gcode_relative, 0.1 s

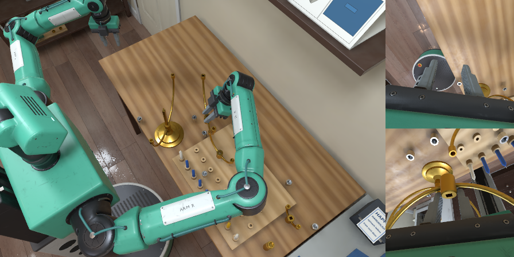R 572 -50 218, -47 24 -85, -47 -88 1, 27. L 445 451 284, 0 0 -100, 80 -60 0, 44. Base. Camera 226 -487 1146, 26 40 -88, 81 -58 -3

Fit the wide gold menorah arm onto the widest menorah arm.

T1 G91 G1 X-13.1 Y17.3 Z10.5 A0.1 B-0.4 C-2.2 S18.3
